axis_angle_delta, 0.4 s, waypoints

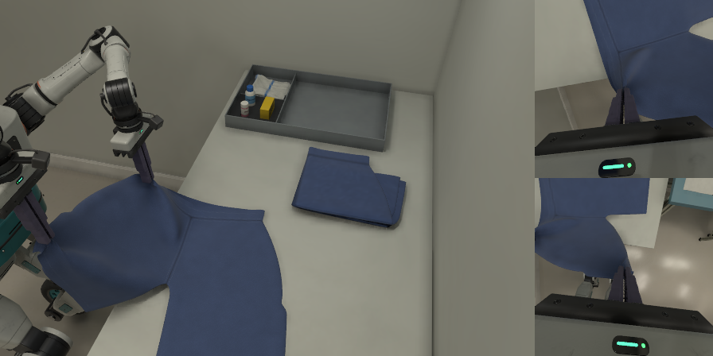R 413 -167 273, 12 0 -99, 1 -100 0, 4. L 452 165 143, 8 0 -100, -1 -100 0, 4. Base. Camera 997 -635 1009, -19 70 -69, 96 26 1

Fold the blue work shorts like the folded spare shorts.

right position: 0.7 0.3 1.7; rotation: -0.10 0.99 0.12 1.9; gripper: 0.5
left position: -0.2 0.0 0.6; rotation: -0.04 0.99 0.13 2.7; gripper: 0.0
base: 0.0 0.0 0.0
